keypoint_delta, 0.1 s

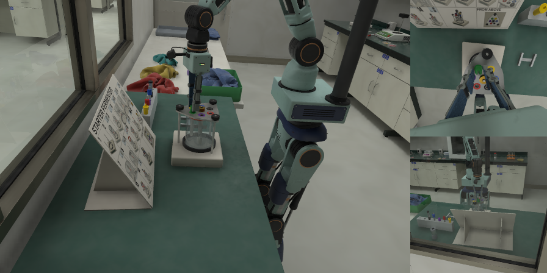R -7 427 964, 0 100 0, -39 0 92, 26. Base. Camera 642, 4 50 87, 100 -8 0

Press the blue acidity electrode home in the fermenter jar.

R500494500 B500500500
